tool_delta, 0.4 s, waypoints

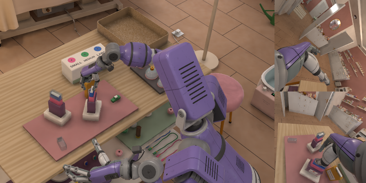R -138 1489 1522, -2 99 -17, -100 -1 3, 18, tips 16 23 124, 15 67 126, 7 44 66, -10 41 59. L -103 1109 839, -70 7 71, 67 -26 69, 96, tips 15 12 123, 21 -106 124, 4 -106 125, -13 -107 122. Base. Camera 1697, 4 70 71, 100 -6 0

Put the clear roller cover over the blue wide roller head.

R602551561500456469515t500490500i500513500m500499509r500499506 L500499500 B500500500
